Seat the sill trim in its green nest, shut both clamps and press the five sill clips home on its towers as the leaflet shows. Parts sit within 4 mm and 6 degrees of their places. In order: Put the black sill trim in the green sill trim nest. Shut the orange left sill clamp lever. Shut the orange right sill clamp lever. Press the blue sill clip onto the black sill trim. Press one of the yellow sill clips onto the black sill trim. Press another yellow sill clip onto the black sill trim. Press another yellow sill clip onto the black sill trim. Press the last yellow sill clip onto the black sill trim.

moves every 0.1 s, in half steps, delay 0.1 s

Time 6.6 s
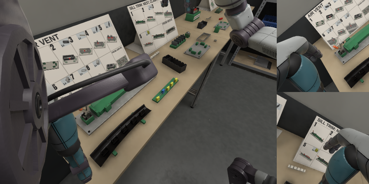C545 R547549442500600500435500576119t521487652i530630654m506630655e642577431 L466562280500600500565500424119t521513652i530370654m506370654e498581174

hold
Li499500500m500502500
Li497500500m500524498
Li494500500m500554482
Li493500499m502568454
Lm503550448
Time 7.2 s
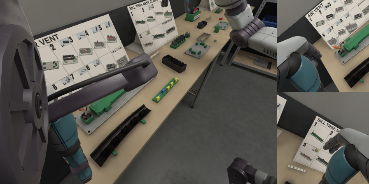C545 R547549442500600500435500576119t521487652i530630654m506630655e642577431 L466562280500600500565500424103t521514652i526371653m505409646e498581174

Lm502523461
hold
Lm500502492
Lm500500494
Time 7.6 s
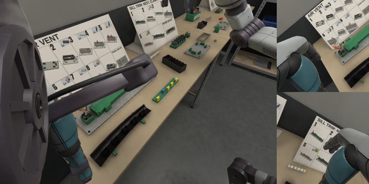C545 R547549442500600500435500576119t521487652i530630654m506630655e642577431 L466562280500600500565500424083t521514652i522375654m508445598e498581174

Ri499500500m500498500
Ri497500500m500476498
Ri494500500m501446482
Ri493500499m502432454
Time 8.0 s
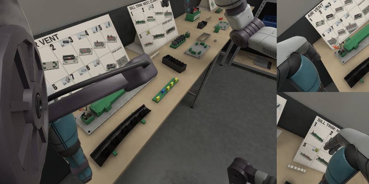C545 R547549442500600500435500576116t521486652i528629654m506617654e642577431 L466562280500600500565500424083t521514652i522375654m508445593e498581174

Rm502449448
Rm502477461
hold
Rm501498492
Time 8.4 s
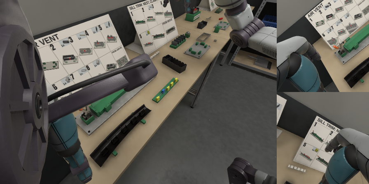C545 R547549442500600500435500576084t521486652i522626654m508555600e642577431 L466562280500600500565500424083t521514652i522375654m508445593e498581174

Ri499499500m500500494 Li499501500
R502508488t500503501i499496500e510500502 L506510510500498500500t500497501i499504500
R502520470500498500500t500507501i499493500e524500506 L514524526500494500500t500493501i500507500
R504536450500494500500t500510501i500493499e542494510 L524538544502488502500t500490501i500507499
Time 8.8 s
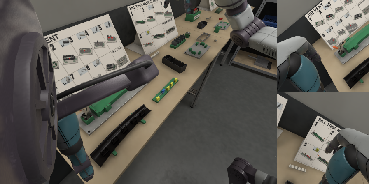C545 R547550440500600500435500576079t521487652i521619656m508555593e643577431 L467564282500600500566500425079t522513652i521381656m508445593e498581174

R506546434500492500500t500511501i500493499e558484514 L534550560502484502500t500489501i500507499
R508550426500492500500t500510500i500493499e566472514 L538558566502482502500t500490500i500507499
R509554422498492500500t500510500i500492500e564464514 L540562564502482502500t500490500i500508500
R507552422498492502500t500511500i500490500e560458510 L540564564504484502500t500489500i500510500
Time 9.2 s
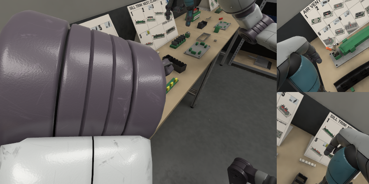C545 R548560426500600501431499572062t522501653i521611655m508555593e654574434 L474575294499600500574501433062t522499653i522389655m508445593e498575174

R507554422496492502500t500511500i500489500e542476506 L540568564504484502500t500489500i500511500
R505550422496492502500t500511500i500489500e518500502 L538568562504482502500t500489500i500511500
R505556422498492500500t500510500i501489500e510502502 L534572560504482502500t500490500i500511500
R504552426498492500500t500510500i501489500e510492500 L528572554504484502500t500490500i501511500
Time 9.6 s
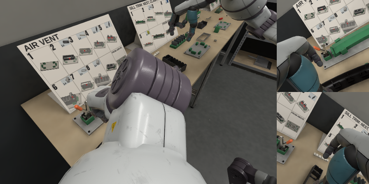C545 R550572410500600501427499568042t522514653i521598655m508555593e662569435 L482589307497600502582503444042t522486653i522402655m508445593e496557176

R506548428498492500500t500509500i501489500e502502500 L524574544504484502500t500490500i501512500
R506540438498492500500t500509500i501488500e494514498 L516568528504486502500t500491500i501512500
R504532452t500510500i501490500 L508556516502490502500t500490500i501512500
R502516472498498500500t499510500i500495500 L502532508502494502500t499490500i500505500
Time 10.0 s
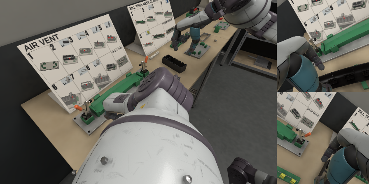C545 R551581396500600501423499564025t522525653i523584655m508555593e663570435 L486604315495600503588505453024t522475653i523416655m508445593e492536187

R502508488t500511500i500497500 Lt500489500i501505500
Rt500502499i500496499 L500502500t500497500i500501500
Rt501505498i501491498m500500497 Lt501498499i501507499m500500499
Rt500501500i500499500m500499500 Lt500499500i500501500m501500500
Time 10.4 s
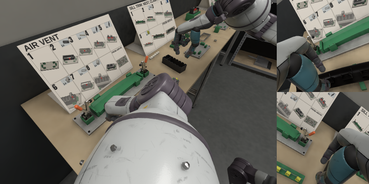C545 R551583393500600500423500564012t521534653i523579654m508555593e662571435 L487607316495600503589506455012t521466654i524422655m508445593e491534189

Rt500502500i500501500m500500501 Lt500495500i500501500
Rt500506499i500498499m500500499 Lm500500501
Rt500499501i500502501m500500501 Lt500497499i500503499
Rt500499501i500502501 L504504498500500498500t500499500i500499500
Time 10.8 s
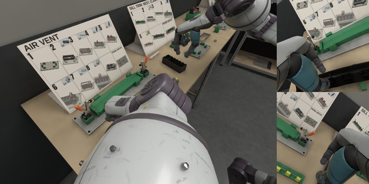C545 R551583393500600500423500564007t522538652i524575653m508554592e662571435 L486607316495600503589506454007t522462653i524423655m509445593e491534189

Rt500503500i500498500m500500499 L508512498t500499500i500499500
Rt500501500i500502500m500501500 L506520498
L504524500
Rm500500501 L502522500
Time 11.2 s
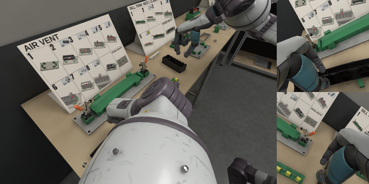C545 R551583393500600500423500564007t522538653i524577654m508555592e662571435 L488610316496600503589505454006t522461653i524423655m508445593e491535190

L500514500
L500508500t500496500i500503500
L500504500t499495500
Li500504500
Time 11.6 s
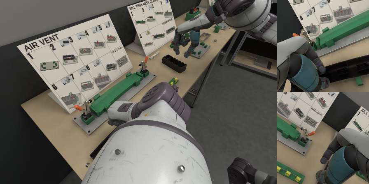C545 R551583393500600500423500564009t521537653i524579655m508555593e662571435 L488613316496600503589505454004t522459653i524424655m508445593e491535190

Lt499495500i500504500
Lt500496500i500504500
Lt500496500i500504500
Lt500495500i500504500
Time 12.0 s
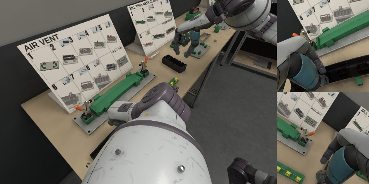C545 R551583393500600500423500564009t521537653i524579655m508555593e662571435 L488613316496600503589505454000t521453653i524429655m508445593e490535190

Li500504500
L500496500
L500490500t501496498i501504498m500500499
L500478500t502491496i502509496m500501496
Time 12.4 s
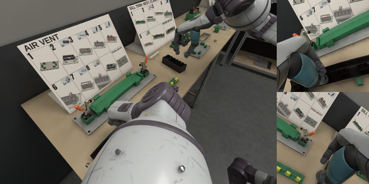C545 R551583393500600500423500564009t521537653i524579655m508555593e662571435 L488612316496600503589505454000t521451654i524431655m508445593e491535190

L502468500t502487495i502513495
L502474500m500500496
L500488500m500500496
Li502511496m500500496
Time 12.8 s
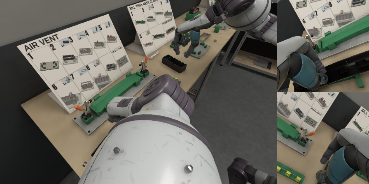C545 R551583393500600500423500564009t521537653i524579655m508555593e662571435 L488607316496600503589505454000t521449652i525433654m508446589e491534189

Lm500500496
Lm500500496
L508496512
L516490530498500502500m501500496
